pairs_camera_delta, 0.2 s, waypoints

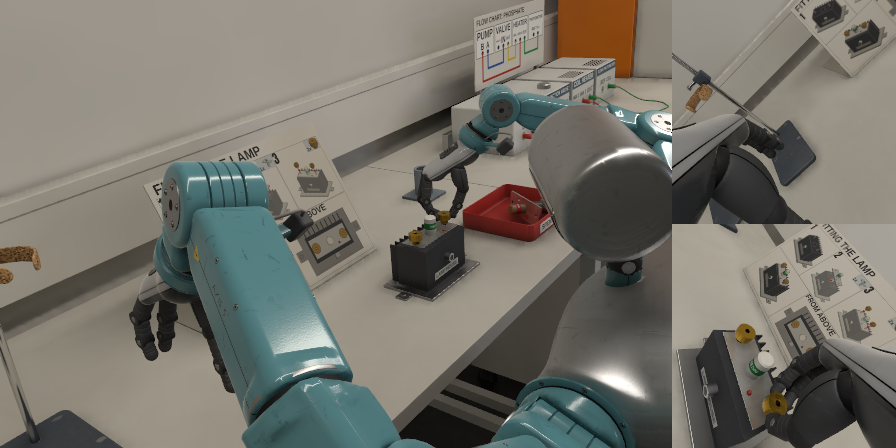R 208 -21 1270, 11 92 39, -99 6 14, 14, tips 13 34 123, 24 65 125, 6 61 123. L -144 138 671, 10 92 39, 75 18 -63, 96, tips 15 12 123, 21 -106 124, 4 -106 125. Base. Camera 603, -10 -92 -39

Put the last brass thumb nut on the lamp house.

R: position x=-2 y=+0 z=+0 rotation rx=+2.8 ry=+24.7 rz=+10.3 grip=-14 thumb thumb_x=+6 thumb_y=+30 thumb_z=-14 index index_x=-3 index_y=-18 index_z=-6 middle middle_x=-1 middle_y=-13 middle_z=-5 | L: position x=+0 y=+0 z=+0 | base forward=+0 left=+0 turn_left=+0.0
